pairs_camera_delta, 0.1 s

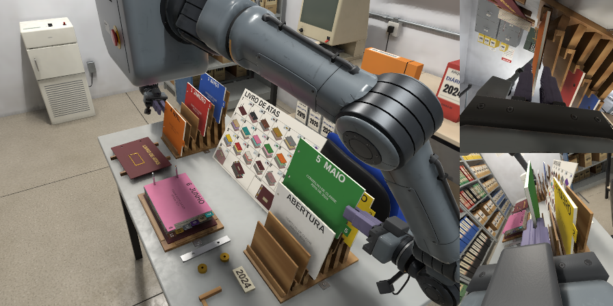R 268 132 737, -52 -44 73, 84 -11 53, 4. L -290 -182 1443, 45 61 -65, 86 -9 51, 17. Base. Camera 773, 0 -82 -57

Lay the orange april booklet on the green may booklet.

R: position x=+5 y=-52 z=-30 rotation rx=+4.5 ry=-3.4 rz=+3.1 grip=-4 | L: position x=+0 y=+0 z=+0 | base forward=+0 left=+0 turn_left=+0.0
